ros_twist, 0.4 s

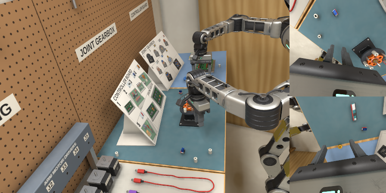R 471 -200 133, 0 0 -100, 100 -5 0, 73. L 465 203 111, 1 0 -100, 50 -87 1, 24. Base. Camera 388 990 728, 30 -81 -50, -95 -25 -18

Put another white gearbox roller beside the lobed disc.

right_twist: {linear: {x: 0.000, y: 0.000, z: 0.000}, angular: {x: 0.00, y: 0.00, z: 0.00}}
right_gripper: {position: 0.073}
left_twist: {linear: {x: -0.093, y: 0.156, z: -0.082}, angular: {x: 0.00, y: 0.00, z: 0.00}}
left_gripper: {position: 0.024}
cmd_vel: {linear: {x: 0.000, y: 0.000}, angular: {z: 0.000}}
